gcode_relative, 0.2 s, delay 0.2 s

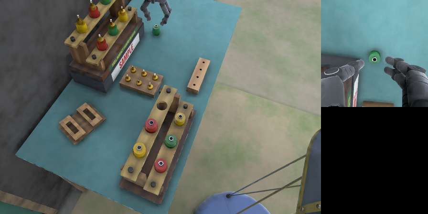R 879 -690 102, -2 2 -100, -99 -15 2, 56, tips 0 -40 176, 15 38 178, -15 38 178. Base. Camera 425 231 944, 20 -46 -86, -90 -43 2

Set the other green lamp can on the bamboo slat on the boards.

G91 G1 X-0.6 Y0.8 Z-1.6 A0.0 B0.0 C0.0 S56.1
